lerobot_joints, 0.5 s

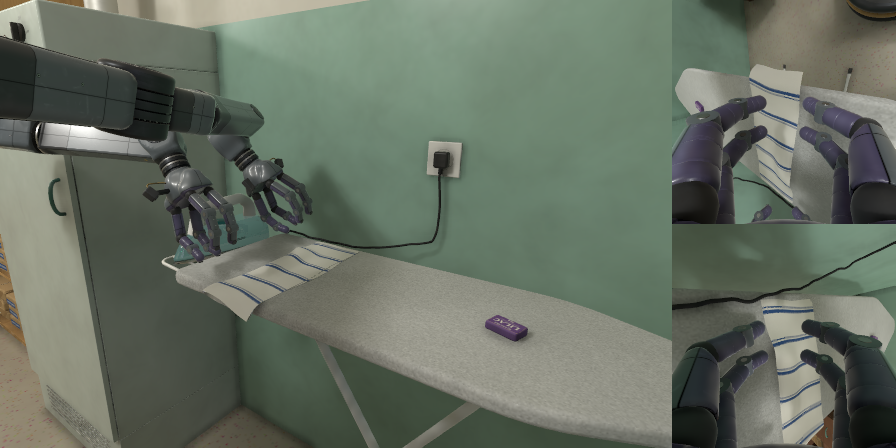R joints 81 -8 -81 21 -143 88 -59, 843 -87 962, 29 -58 -76, -10 -81 58, 45, tips 22 -32 176, 22 32 176, -22 32 176, -22 -32 176. L joints 69 38 -82 91 -82 58 134, 582 -88 959, 0 -58 -81, 0 81 -58, 45, tips 22 32 176, 22 -32 176, -22 -32 176, -22 32 175. Torso joints 685. Camera 67 -763 1240, 79 55 -27, 58 -82 1
{"right_j1.pos": 81.2, "right_j2.pos": -8.3, "right_j3.pos": -80.5, "right_j4.pos": 20.7, "right_j5.pos": -143.4, "right_j6.pos": 88.1, "right_j7.pos": -58.8, "right_grip.pos": 30, "right_thumb_x.pos": 22.0, "right_thumb_y.pos": -32.4, "right_thumb_z.pos": 176.1, "right_index_x.pos": 22.1, "right_index_y.pos": 31.9, "right_index_z.pos": 175.9, "right_middle_x.pos": -22.1, "right_middle_y.pos": 31.9, "right_middle_z.pos": 175.9, "right_ring_x.pos": -22.1, "right_ring_y.pos": -32.1, "right_ring_z.pos": 176.0, "left_j1.pos": 69.1, "left_j2.pos": 37.5, "left_j3.pos": -82.4, "left_j4.pos": 90.6, "left_j5.pos": -81.7, "left_j6.pos": 57.6, "left_j7.pos": 134.4, "left_grip.pos": 29, "left_thumb_x.pos": 22.0, "left_thumb_y.pos": 32.0, "left_thumb_z.pos": 175.8, "left_index_x.pos": 22.1, "left_index_y.pos": -31.7, "left_index_z.pos": 175.8, "left_middle_x.pos": -22.1, "left_middle_y.pos": -32.2, "left_middle_z.pos": 175.6, "left_ring_x.pos": -22.1, "left_ring_y.pos": 31.6, "left_ring_z.pos": 175.5, "t1.pos": 684.8}

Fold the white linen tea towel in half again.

{"right_j1.pos": 83.6, "right_j2.pos": 4.6, "right_j3.pos": -88.5, "right_j4.pos": 43.2, "right_j5.pos": -133.2, "right_j6.pos": 91.8, "right_j7.pos": -43.1, "right_grip.pos": 32, "right_thumb_x.pos": 22.0, "right_thumb_y.pos": -34.0, "right_thumb_z.pos": 176.1, "right_index_x.pos": 22.1, "right_index_y.pos": 34.4, "right_index_z.pos": 175.9, "right_middle_x.pos": -22.1, "right_middle_y.pos": 34.4, "right_middle_z.pos": 175.9, "right_ring_x.pos": -22.1, "right_ring_y.pos": -34.6, "right_ring_z.pos": 176.0, "left_j1.pos": 73.0, "left_j2.pos": 39.3, "left_j3.pos": -83.3, "left_j4.pos": 93.5, "left_j5.pos": -81.2, "left_j6.pos": 60.0, "left_j7.pos": 137.3, "left_grip.pos": 32, "left_thumb_x.pos": 22.0, "left_thumb_y.pos": 34.7, "left_thumb_z.pos": 175.8, "left_index_x.pos": 22.1, "left_index_y.pos": -34.9, "left_index_z.pos": 175.8, "left_middle_x.pos": -22.1, "left_middle_y.pos": -34.7, "left_middle_z.pos": 175.6, "left_ring_x.pos": -22.1, "left_ring_y.pos": 34.8, "left_ring_z.pos": 175.5, "t1.pos": 686.2}
